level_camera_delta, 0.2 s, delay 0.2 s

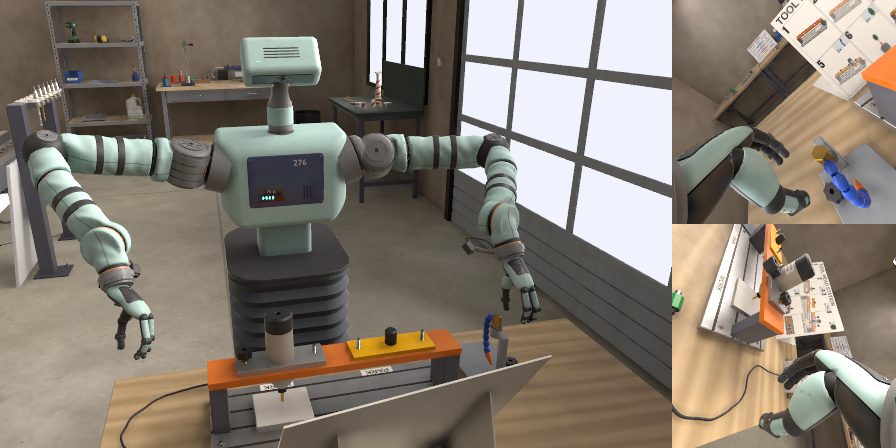R -385 564 892, -18 94 -29, 85 0 -52, 42, tips 12 12 104, 18 67 106, 4 67 105. L 380 588 1058, -1 100 0, -41 -1 91, 46, tips 13 -10 104, 17 -69 105, 3 -69 105. Base. Camera 1561, 0 34 94, 100 1 0

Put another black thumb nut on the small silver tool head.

R500500500500500500500t500500500i500499500m500500500 L501571500500499499501t500500500i500500500 B500500500
